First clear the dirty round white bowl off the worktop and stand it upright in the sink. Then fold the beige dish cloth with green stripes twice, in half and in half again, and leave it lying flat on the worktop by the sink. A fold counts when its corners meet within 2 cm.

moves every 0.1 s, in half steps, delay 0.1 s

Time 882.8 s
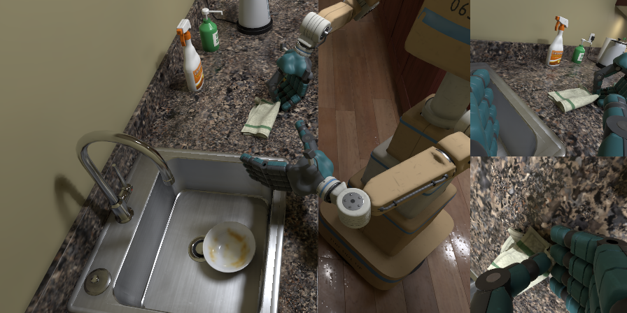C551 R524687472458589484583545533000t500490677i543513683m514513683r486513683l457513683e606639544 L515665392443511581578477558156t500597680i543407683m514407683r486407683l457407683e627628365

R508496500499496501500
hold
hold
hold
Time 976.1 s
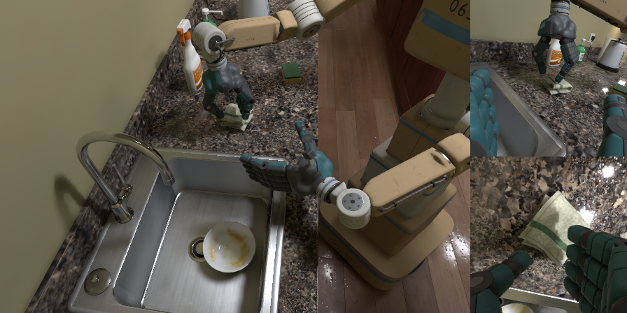C551 R481676448514599502597486520050t500460681i543536684m514536684r486536684l457536684e546620486 L515665392442511581578477558156t500597680i543407683m514407683r486407683l457407683e627629366

R497504492500530494500t500506500
R498504493500530494500t500505500i500496500m500496500r500496500l500496500
R500504494500532494500t500506500i500495500m500495500r500495500l500495500
R497506494500532494500t500506500i500495500m500495500r500495500l500495500
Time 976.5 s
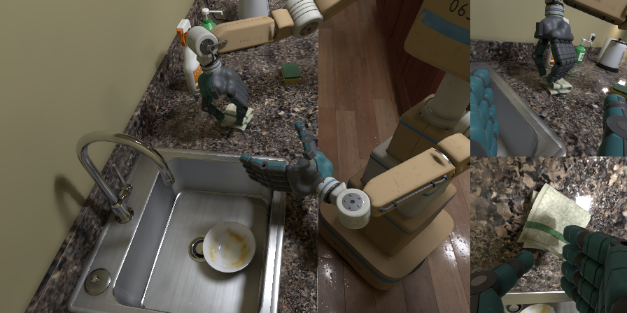C551 R480678445521598497598479494037t500467681i543530684m514530684r486530684l457530684e543615482 L515665391442511581578477558156t500597680i543407683m514407683r486407683l457407683e627629366

R496508496500530494500t500506500i500495500m500495500r500495500l500495500
R497506494500526494500t500506500i500495500m500495500r500495500l500495500
R500506494501524496500t500506500i500495500m500495500r500495500l500495500
R501502496500518497500t500506500i500495500m500495500r500495500l500495500
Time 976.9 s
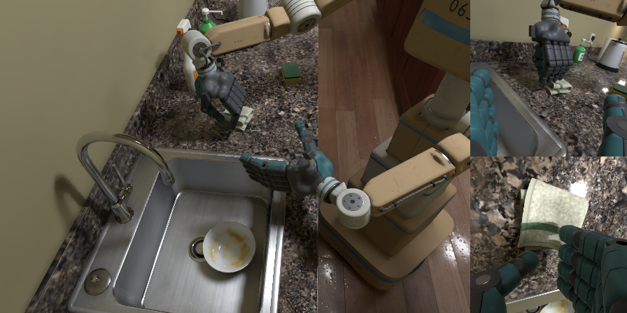C551 R478681444524597493594475475027t500472681i543524684m514524684r486524684l457524684e541612479 L515665392442511581578477558156t500597680i543407683m514407683r486407683l457407683e627629366

R503500497500512500500t500502500i500499500m500499500r500499500l500499500
R503496500500506500500t500502500i500499500m500499500r500499500l500499500
R507496501
hold
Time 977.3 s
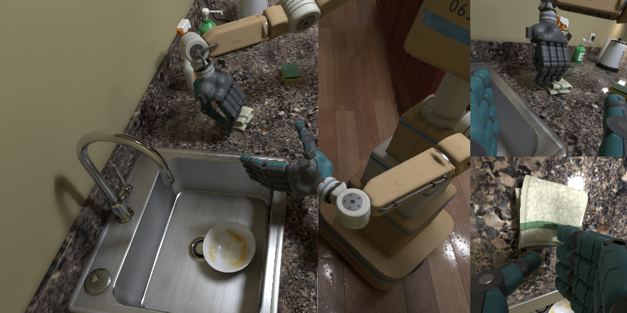C551 R477682444525596492591473468020t500476681i543522684m514522684r486522684l457522684e539608477 L515665391442511581578477558156t500597680i543407683m514407683r486407683l457407683e628629366

Rt500502500i500498500m500498500r500498500l500498500
Ri500499500m500499500r500499500l500499500 L509492502
hold
R510494501i500499500m500499500r500499500l500499500
hold
R510494501
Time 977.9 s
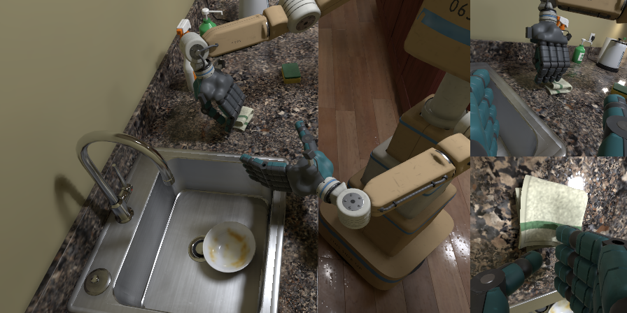C551 R477682444525596492591474468017t500477681i543520683m514520683r486520683l457520683e539609477 L515665391442511581578477558156t500597680i543407683m514407683r486407683l457407683e628629366

R510494501
hold
hold
R509496502
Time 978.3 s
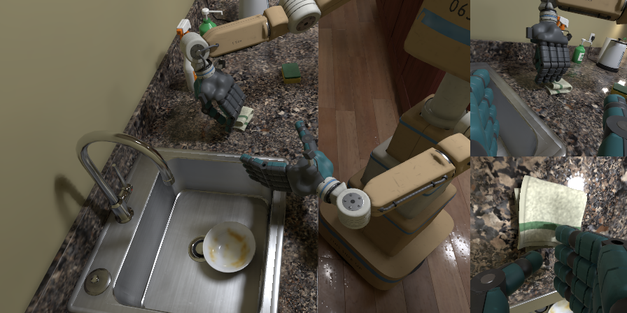C551 R477682444525596492591473468016t500478680i543520683m514520683r486520683l457520683e540609478 L515665392442511581578477558156t500597680i543407683m514407683r486407683l457407683e628629366

R506500505
R506502508
R507502504
R509504502
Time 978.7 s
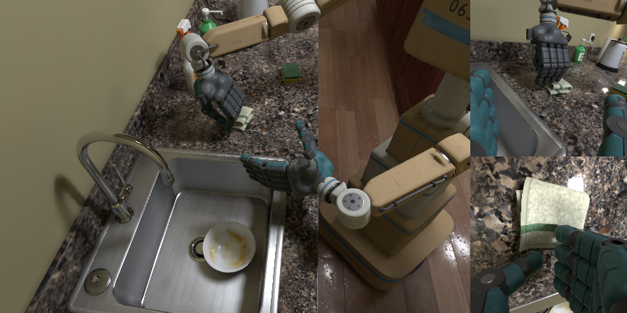C551 R477684445525596492591473468016t500478680i543520683m514520683r486520683l457520683e539609477 L515665392442511581578477558156t500597680i543407683m514407683r486407683l457407683e628629366

R510504501
R509504502
R509506502
R507502501
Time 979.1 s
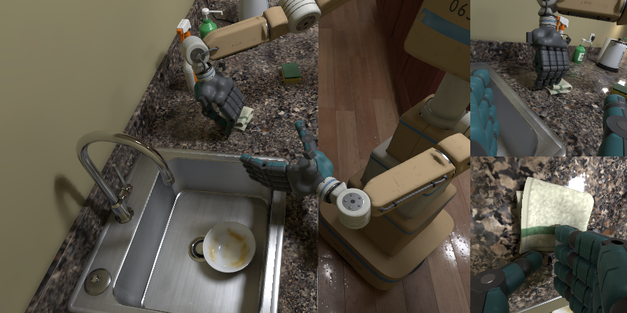C551 R477686445525596492591473468016t500478680i543520683m514520683r486520683l457520683e539608476 L515665392442511581578477558156t500597680i543407683m514407683r486407683l457407683e628629366

R508500500
R510500501
R511502502t500499500
hold
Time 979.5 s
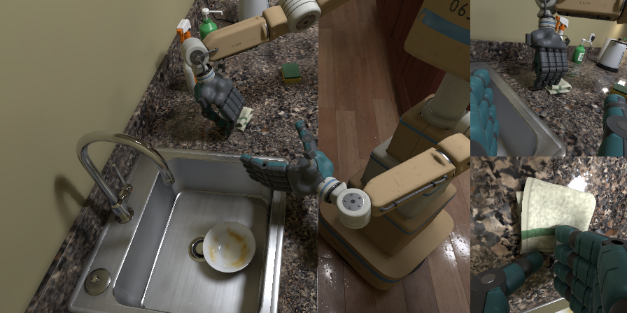C551 R476687445525596492591474468015t500479680i543520683m514520683r486520683l457520683e539607475 L515665392442511581578477558156t500597680i543407683m514407683r486407683l457407683e628629366

hold
R511498502500502497500t500497501
R514498502498500496500t500494501i500503500m500503500r500503500l500503500
R514500499499500501500t500492501
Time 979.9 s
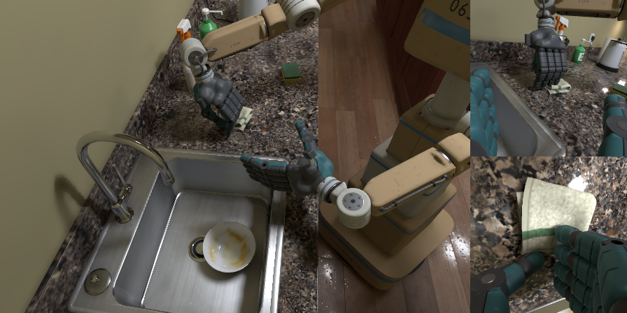C551 R476687445527596491590472468015t500479680i543520683m514520683r486520683l457520683e537602472 L515665392442511581578477558156t500597680i543407683m514407683r486407683l457407683e627629366

R517500499502500507500r500502500l500502500
R524500500503500508500t500488501i500506500m500506500r500504500l500504500
R525500499502500507500t500487501i500507500m500507500r500504500l500504500
R520502499500500506500t500488501i500507500m500507500
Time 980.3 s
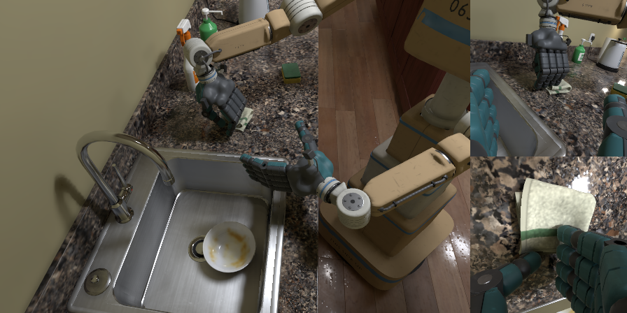C551 R477687444522597493592477468024t500474680i543523683m514523683r486523683l457523683e541611477 L515665392443511581578477558156t500597680i543407683m514407683r486407683l457407683e627629366

R513502501
Rt500493501i500503500m500503500
R506502503500502497500t500499501i500501500m500501500
Rt500500501i500499500m500499500
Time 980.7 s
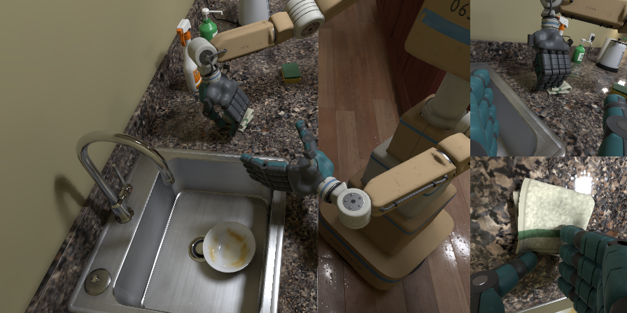C551 R479687444520598493592479468031t500470679i543527683m514527683r486527683l457527683e543616480 L516665392443511581578477558156t500597680i543407683m514407683r486407683l457407683e627629366

hold
hold
hold
R510504504502500504500
R510506504503500508500
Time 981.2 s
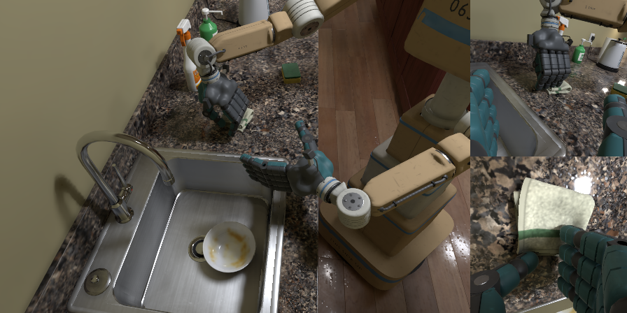C551 R478687444520598493592479467029t500471679i543526683m514526683r486526683l457526683e543615480 L515665392443511581578477558156t500597680i543407683m514407683r486407683l457407683e627629366

R513504504502500507500i500501500m500501500r500501500l500501500
R514502502502500504500t500496501i500503500m500503500r500503500l500503500
R514502502500500503500t500494501i500506500m500506500r500506500l500506500
R516502501500502503500t500494500
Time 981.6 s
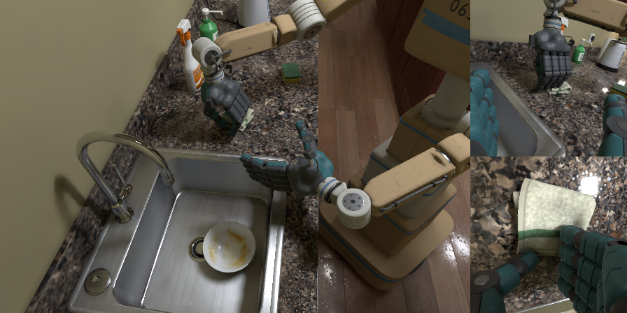C551 R479687444514599495593485467030t500471680i543526683m514526683r486526683l457526683e545620482 L515665392443511581578477558156t500597680i543407683m514407683r486407683l457407683e627629366

Rt500493501i500505501m500505501
Rt500493501i500504501m500504501
hold
Rt500493501i500504500m500504500
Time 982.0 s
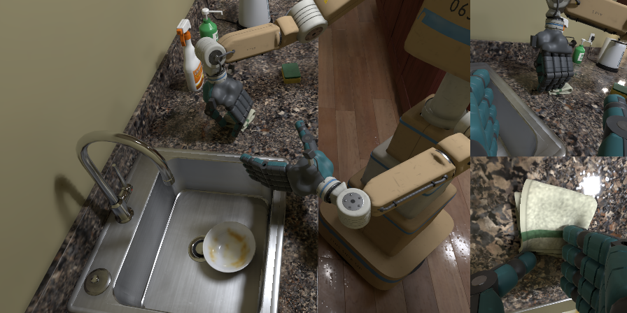C551 R480687444513599496593486467038t500467680i543531683m514531683r486531683l457531683e547621484 L516665392443511581578477558156t500597680i543407683m514407683r486407683l457407683e627629366

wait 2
R506502503500500500500t500493502i500503501m500503501
R506498503
R506492503
R504484501500498500500t500493501
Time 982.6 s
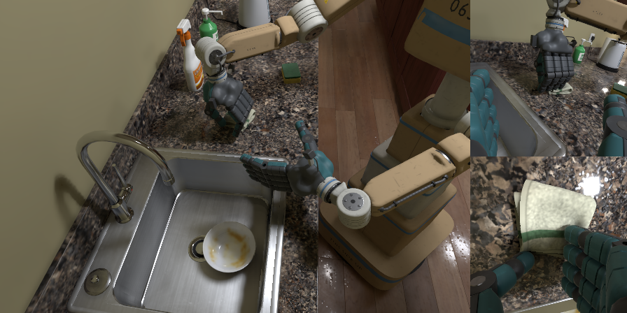C551 R480687444513599496593486467042t500465680i543533683m514533683r486533683l457533683e547622484 L515665392442511581578477558156t500597680i543407683m514407683r486407683l457407683e627629366

R506476500500494500500
R506472500499486501500t500495500i500503500m500504500r500501500l500501500
R504476504500478503500t500501500i500502500m500502500
R503480506499470504500t500501499i500502500m500502500r500502500l500502500
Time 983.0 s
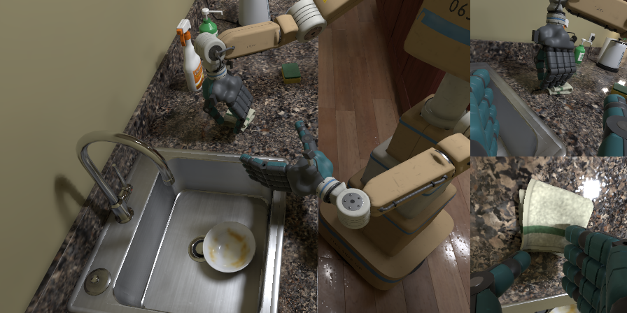C551 R480683444513599496596487474049t500459681i543534684m514534684r486534684l457534684e547621485 L515665392443511581578477558156t500597680i543407683m514407683r486407683l457407683e627629366

R503480508499468504500t500502499
R503482511500468506500t500500499i500503500m500503500r500503500l500503500
R502484513502468504500t500499500
R502486513500466503500t500497500i500503500m500503500r500503500l500503500
